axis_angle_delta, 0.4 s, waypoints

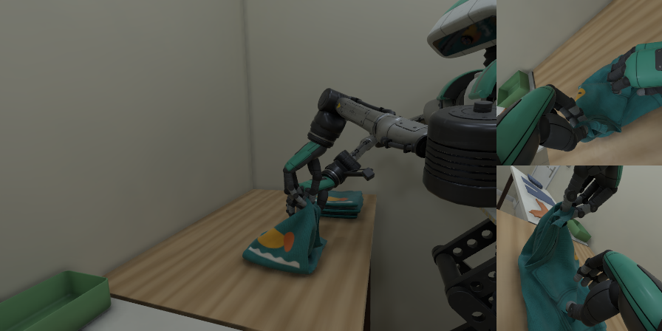R 479 81 881, 26 33 -91, 56 72 41, 33, tips 15 23 124, 21 71 125, 4 71 125, -13 71 122, -28 73 109. L 444 186 970, -17 -1 -99, -99 -2 17, 1, tips 15 -40 123, 21 -56 125, 4 -57 124, -13 -53 122, -28 -55 109. Base. Camera 287 871 1160, 40 -90 -15, -92 -40 -6

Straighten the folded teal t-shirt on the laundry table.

right position: -3.6 3.3 -0.6; rotation: 0.60 -0.45 -0.66 5.6; gripper: 3.3; thumb: 0.0 0.0 0.0; index: 0.0 0.0 0.0; middle: 0.0 0.0 0.0; little: 0.0 -0.1 0.0
left position: 0.0 0.0 0.0; gripper: 0.0; thumb: 0.2 -1.6 -0.7; index: -0.1 1.0 -0.4; middle: 0.0 0.3 -0.1; ring: 0.0 0.0 0.0; little: 0.0 0.0 0.0
base: 0.0 0.0 0.0
